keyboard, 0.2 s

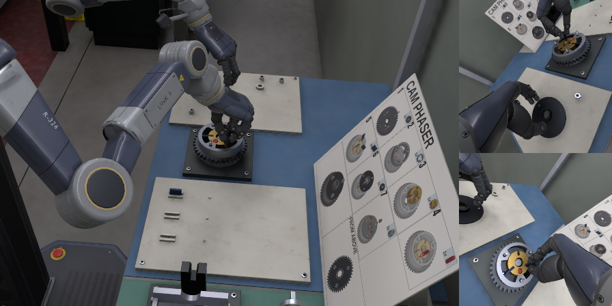R 30 727 824, -7 100 -2, 94 7 34, 0, tips 15 37 124, 24 51 126, 7 53 125, -10 43 56, -22 42 51. L -1 750 1057, 0 100 0, -84 0 55, 47, tips 15 -16 124, 24 -78 125, 6 -78 125, -10 -40 66, -21 -39 60. Base. Camera 802, 3 69 73, 100 -4 0

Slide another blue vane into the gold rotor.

R> d1 f1 w1 k1 e1 j2 x1 L> x1
